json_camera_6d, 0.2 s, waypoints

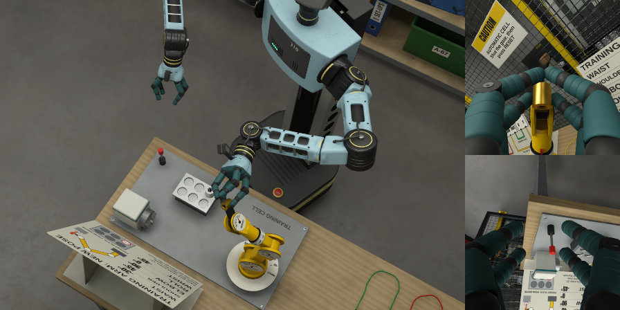R -217 -201 2098, -15 76 64, 95 28 -11, 42, tips 19 -29 131, 19 29 131, -19 29 131, -19 -29 131. L -22 119 1653, -35 79 -51, -70 13 70, 0, tips 19 9 128, 19 -5 126, -19 -17 131, -19 17 131. Camera 2837, 3 -44 -90
{"right": {"position": [-0.217, -0.201, 2.098], "rotation": [0.262, -0.591, 0.763, 0.953, 0.282, -0.109], "gripper": 0.042, "thumb": [0.019, -0.029, 0.131], "index": [0.019, 0.029, 0.131], "middle": [-0.019, 0.029, 0.131], "ring": [-0.019, -0.029, 0.131]}, "left": {"position": [-0.022, 0.119, 1.653], "rotation": [-0.617, -0.603, -0.505, -0.703, 0.133, 0.699], "gripper": 0.000, "thumb": [0.019, 0.009, 0.128], "index": [0.019, -0.005, 0.126], "middle": [-0.019, -0.017, 0.131], "ring": [-0.019, 0.017, 0.131]}}

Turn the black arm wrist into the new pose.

{"right": {"position": [-0.217, -0.201, 2.098], "rotation": [0.262, -0.591, 0.763, 0.953, 0.283, -0.108], "gripper": 0.042, "thumb": [0.019, -0.029, 0.130], "index": [0.019, 0.029, 0.131], "middle": [-0.019, 0.029, 0.131], "ring": [-0.019, -0.029, 0.131]}, "left": {"position": [-0.017, 0.117, 1.657], "rotation": [-0.603, -0.627, -0.493, -0.706, 0.133, 0.695], "gripper": 0.000, "thumb": [0.019, -0.005, 0.120], "index": [0.019, 0.015, 0.112], "middle": [-0.019, 0.018, 0.110], "ring": [-0.019, -0.018, 0.110]}}
